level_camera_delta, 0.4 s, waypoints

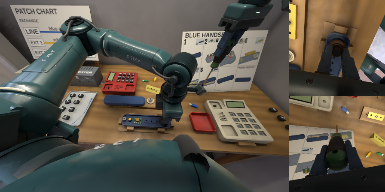R 273 144 340, 0 100 1, -93 0 -37, 32. L 81 329 188, 1 100 1, -6 1 -100, 19. Base. Head 21 48. Camera 396, 0 74 67, 100 0 0

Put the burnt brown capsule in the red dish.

R500500500500500500469 L576462498500501500497 B499500500
